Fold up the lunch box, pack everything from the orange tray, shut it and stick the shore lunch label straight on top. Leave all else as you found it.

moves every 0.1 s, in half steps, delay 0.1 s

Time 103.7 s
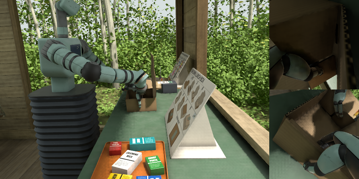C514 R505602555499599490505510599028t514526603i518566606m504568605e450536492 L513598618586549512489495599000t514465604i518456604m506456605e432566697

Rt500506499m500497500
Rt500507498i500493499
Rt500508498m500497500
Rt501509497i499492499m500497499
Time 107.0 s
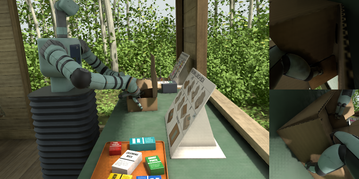C514 R507603556535593496507502600020t511528603i517561604m503561604e440542485 L512598618587548513488495599000t515465604i518456605m506456605e432566697

R504524496t505526488i500482495m501493498
R504530496t507535480i500475491m501489497 Lm500511494
R504532496t507536479i500474491
R503532494 Lm501509496
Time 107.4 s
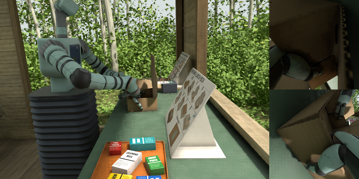C514 R507604556536593496507502600018t511529603i518559604m504560603e440542485 L512598618586549513488495599000t514465604i518456605m502456605e432566697

Ri498477492 Lm502506497
hold
Rt507530482i496484494 Lt507463474m501509495
hold
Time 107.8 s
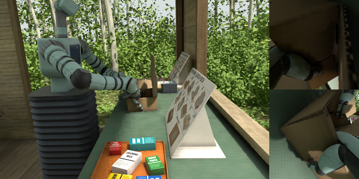C514 R507605555535594494507503600008t510533601i520552603m504554602e440542485 L512598618587548513489495599000t515464604i518455605m503455605e432566697

hold
hold
R503526503497498494500t508528484i500485494m500497499 L501504501500500500500t505471483i498518490m501508496
R501530504496500490500t507522490i500489497m500500501 L499502501500500503500t501489496i499506498m500503499
R500530503497500491500t506518492i499492498m500501501 L500498500501500504500t500501500i500499500m500499500
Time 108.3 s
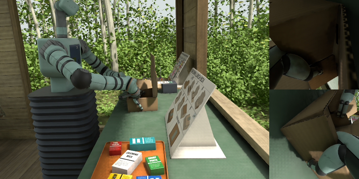C514 R507605555536593493507504600008t509533601i518552603m504554602e440542485 L512598618586549513489495599000t514464604i518455605m503455605e432566697

Rt505516494i499495499m500502501 L501496499501500507500t500501500m500499500
Rt505514495i499496499m500502501 L501494499500500508500t501501500i500498500m500498500
R503528500t505513496i500497500m500503501 L501492499500500511500t501501500i500498500m500497500
Rt505512496i500498500 L500492497500500511500t500505500i500494500m500494500
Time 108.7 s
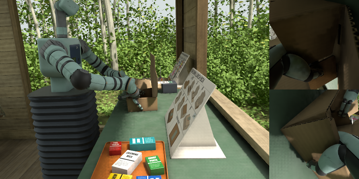C514 R507605556538592492508506600010t509531602i517552603m504556603e440543485 L511597618583555513489494599002t514467604i518453605m503453606e435563698

Rt505512496i500499500 L501492499501500513500t499512500i500489500m500489500
Rt505511496 L503492500500500517500t499514500i500488500m500488500
Rm500501500 L504490499499500520500t499510500i500492500
Rt504510497i500499500 L506490500501500518500t499505500
